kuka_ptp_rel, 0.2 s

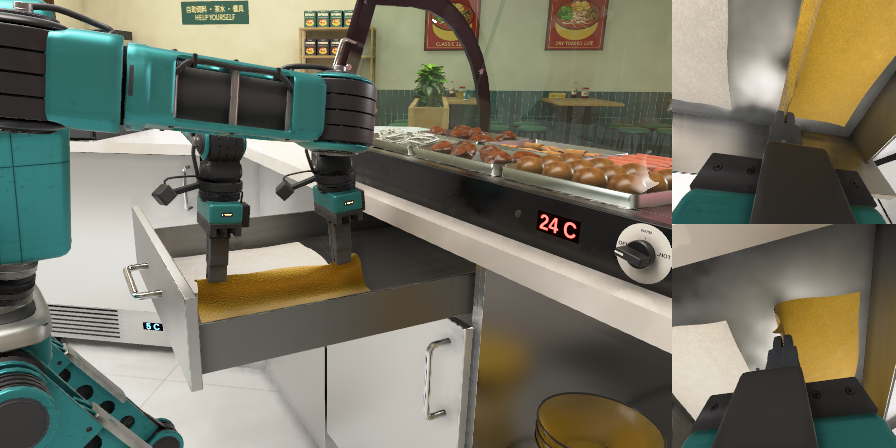R joints 82 14 -98 74 -100 77 -108, 525 -44 739, 9 -1 -100, -18 -98 0, 2. L joints 82 15 -102 110 -97 80 -94, 310 -2 739, -9 2 -100, -18 -98 0, 2. Torso joints 82. Camera -16 -797 1053, 55 79 -27, 82 -57 0

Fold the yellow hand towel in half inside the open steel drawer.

R: PTP_REL {A1 0.57, A2 5.71, A3 -0.11, A4 5.38, A5 -0.14, A6 -0.07, A7 -0.36}
R: GRIP(0.0)
L: PTP_REL {A1 -0.21, A2 -5.80, A3 1.00, A4 -3.84, A5 0.85, A6 0.88, A7 1.82}
L: GRIP(0.2)
